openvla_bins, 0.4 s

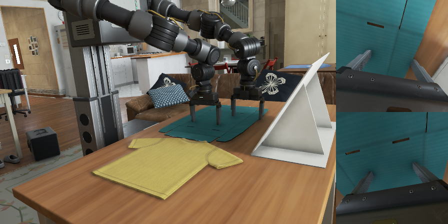R 162 36 1123, 9 97 25, -81 -8 59, 110. L 344 13 1142, 5 96 27, 80 13 -59, 110. Base. Camera 338, -8 -97 -24

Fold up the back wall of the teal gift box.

128 128 128 128 128 128 255 128 126 128 128 128 128 255 128 128 128
